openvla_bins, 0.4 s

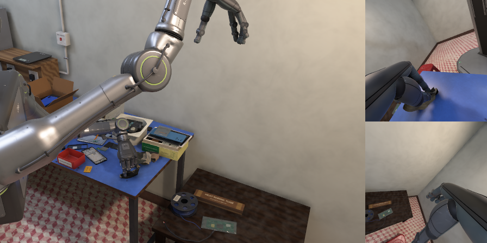R 111 -260 979, -7 88 48, 94 -10 32, 114, tips 18 -13 147, 25 124 148, 5 125 149, -15 125 145, -33 123 122. L -295 265 1614, 1 95 31, -38 -28 88, 0, tips 14 -47 148, 20 -63 150, 8 -54 75, -12 -51 66, -26 -49 60. Camera 1054, 7 -87 -48

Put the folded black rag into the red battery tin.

128 128 128 128 128 128 255 128 128 128 128 128 128 128 128 128 128 128 128 128 128 128 126 114 119 128 128 128 0 128 128 128 128 128 128 128 128 128 128 128 128 128 128 128
